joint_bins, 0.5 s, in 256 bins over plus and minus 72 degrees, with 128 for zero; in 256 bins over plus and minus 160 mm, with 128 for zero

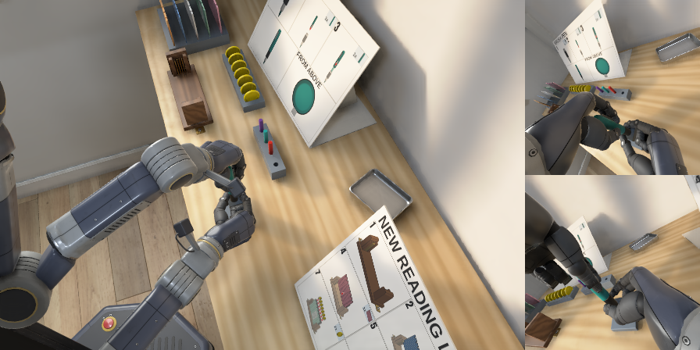R joints -32 17 -28 58 31 2 55, 403 270 848, -7 94 -34, 100 7 0, 3, tips 15 34 124, 16 60 126, 6 45 63, -10 43 56, -22 42 51. L joints 97 -34 -80 113 -53 -71 30, 405 271 903, 1 -1 -100, -53 -85 0, 8, tips 15 -36 123, 23 -56 124, 7 -62 125, -10 -43 56, -22 -42 51. Torso joints 650. Base. Camera 484 -205 1666, -1 54 -84, 100 -7 -6

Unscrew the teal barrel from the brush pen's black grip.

128 128 128 128 128 128 128 0 128 128 128 128 128 128 128 128 128 128 128 128 128 128 128 122 134 134 132 143 129 112 54 128 141 131 128 121 128 128 117 131 128 128 129 128 128 128 128 128 128 128
